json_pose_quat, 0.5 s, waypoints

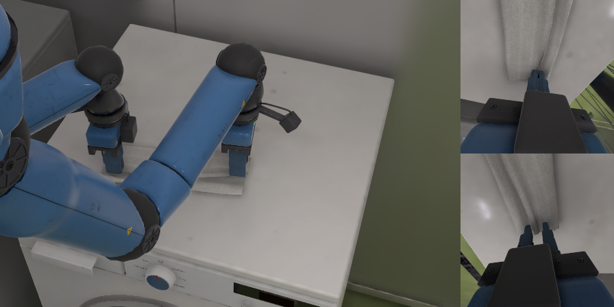R 561 -321 884, 0 0 -100, 99 17 0, 23. L 498 -107 871, 0 0 -100, -99 -17 0, 2. Camera -246 -562 1820, 65 21 -73, 31 -95 1
{"right": {"position": [0.561, -0.321, 0.884], "rotation": [0.001, -0.644, -0.765, 0.001], "gripper": 0.023}, "left": {"position": [0.498, -0.107, 0.871], "rotation": [0.001, -0.765, 0.644, 0.003], "gripper": 0.002}}

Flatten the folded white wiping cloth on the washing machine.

{"right": {"position": [0.550, -0.322, 0.883], "rotation": [-0.008, -0.644, -0.765, -0.007], "gripper": 0.030}, "left": {"position": [0.498, -0.106, 0.871], "rotation": [0.001, -0.765, 0.644, 0.002], "gripper": 0.005}}
